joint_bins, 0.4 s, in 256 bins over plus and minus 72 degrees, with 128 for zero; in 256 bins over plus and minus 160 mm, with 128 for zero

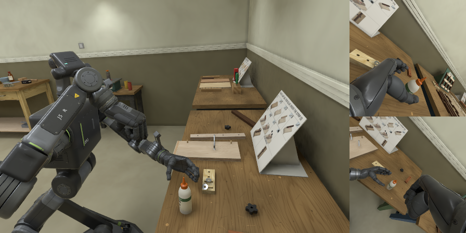R joints 118 71 -67 119 91 -101 48, 389 -312 1161, 0 0 -100, 100 -1 0, 0, tips 21 44 80, 17 48 124, 6 44 75, -10 40 66, -22 39 60. L joints 45 1 -57 91 1 -30 119, 518 -227 967, 10 -99 -10, -99 -10 0, 84, tips 15 3 124, 21 -96 126, 4 -96 125, -12 -97 122, -28 -98 106. Torso joints 247. Base. Camera 551 -886 1466, -6 93 -37, 100 4 -7

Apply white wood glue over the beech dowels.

128 128 128 128 128 128 128 0 128 128 128 128 128 128 128 128 128 128 128 128 128 128 128 124 127 129 124 125 133 127 223 128 128 128 128 128 128 128 128 128 128 128 128 128 128 128 128 128 128 128
